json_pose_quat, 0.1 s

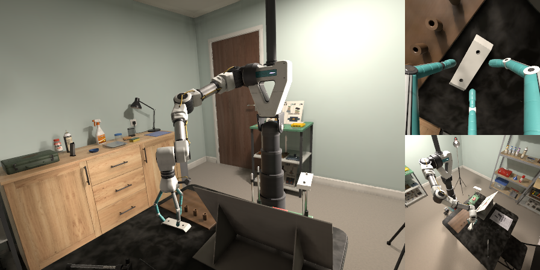R 651 -186 757, 0 0 -100, 98 18 0, 76, tips 0 -44 199, 38 22 200, -39 22 199. Camera 1170 476 1307, -74 -64 -22, -64 76 -8
{"arm": {"position": [0.651, -0.186, 0.757], "rotation": [0.000, 0.641, 0.767, 0.000], "gripper": 0.076, "thumb": [0.000, -0.044, 0.199], "index": [0.038, 0.022, 0.200], "middle": [-0.039, 0.022, 0.199]}}

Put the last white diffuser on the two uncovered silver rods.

{"arm": {"position": [0.651, -0.184, 0.737], "rotation": [0.000, 0.642, 0.767, -0.002], "thumb": [0.000, -0.045, 0.199], "index": [0.038, 0.023, 0.200]}}
